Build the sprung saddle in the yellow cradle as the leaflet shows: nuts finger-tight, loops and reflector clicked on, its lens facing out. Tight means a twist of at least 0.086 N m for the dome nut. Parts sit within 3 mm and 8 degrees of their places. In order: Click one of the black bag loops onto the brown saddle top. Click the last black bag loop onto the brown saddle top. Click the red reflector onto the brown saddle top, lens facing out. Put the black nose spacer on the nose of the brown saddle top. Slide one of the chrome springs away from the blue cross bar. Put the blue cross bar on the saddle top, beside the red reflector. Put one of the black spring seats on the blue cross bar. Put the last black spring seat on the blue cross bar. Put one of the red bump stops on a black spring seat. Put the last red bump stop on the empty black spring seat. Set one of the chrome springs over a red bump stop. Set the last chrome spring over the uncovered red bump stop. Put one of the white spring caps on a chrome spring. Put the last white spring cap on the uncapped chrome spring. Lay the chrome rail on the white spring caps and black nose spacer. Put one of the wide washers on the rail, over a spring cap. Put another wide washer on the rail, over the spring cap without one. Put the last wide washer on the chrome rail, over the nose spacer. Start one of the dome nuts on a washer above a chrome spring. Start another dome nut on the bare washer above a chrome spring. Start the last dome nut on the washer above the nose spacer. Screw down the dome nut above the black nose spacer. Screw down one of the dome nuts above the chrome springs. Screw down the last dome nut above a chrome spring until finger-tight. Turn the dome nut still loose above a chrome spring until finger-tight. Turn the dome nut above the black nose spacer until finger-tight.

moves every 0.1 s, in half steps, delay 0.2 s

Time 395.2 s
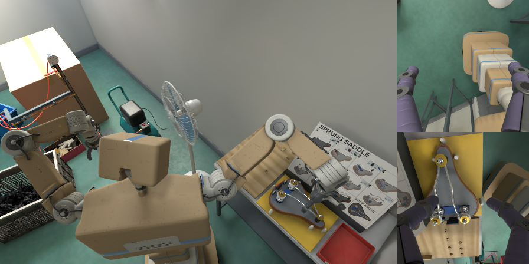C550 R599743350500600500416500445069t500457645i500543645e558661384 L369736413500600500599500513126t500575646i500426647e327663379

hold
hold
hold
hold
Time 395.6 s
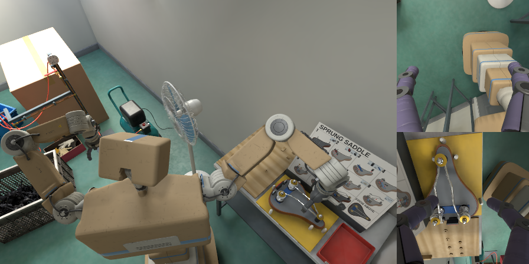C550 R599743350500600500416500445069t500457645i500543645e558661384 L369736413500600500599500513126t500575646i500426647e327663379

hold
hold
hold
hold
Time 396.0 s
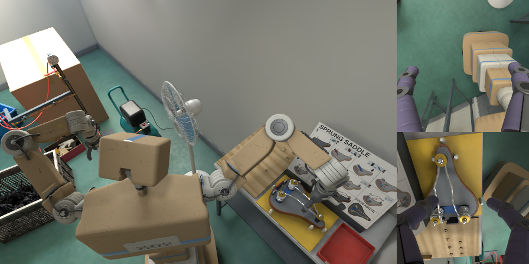C550 R599743350500600500416500446069t500457645i500543645e558661383 L369736413500600500599500513126t500575646i500426647e327663379

done
